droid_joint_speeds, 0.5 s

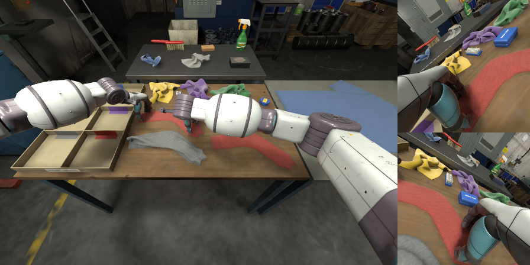R joints 90 24 -84 100 29 -91 92, 737 36 825, 0 0 -100, 96 -28 0, 52, tips 21 22 153, 30 94 155, 6 94 154. L joints 98 55 -90 90 61 -42 30, 825 305 825, 0 0 -100, -96 28 0, 50, tips 21 -23 153, 30 -93 155, 6 -93 155. Torso joints 455. Base. Head 0 50. Camera 206 0 1408, 64 0 -77, 0 -100 0

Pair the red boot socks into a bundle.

[-0.01, 0.00, 0.00, -0.01, -0.01, 0.01, 0.00, 0.57, 0.000, 0.000, 0.000, 0.000, 0.000, 0.000, 0.000, 0.000, 0.000, -0.01, 0.00, 0.00, -0.01, 0.00, 0.01, 0.00, 0.58, 0.000, 0.000, 0.000, 0.000, 0.000, 0.000, 0.000, 0.000, 0.000, 0.000, 0.000, 0.000, 0.000, 0.00, 0.00]
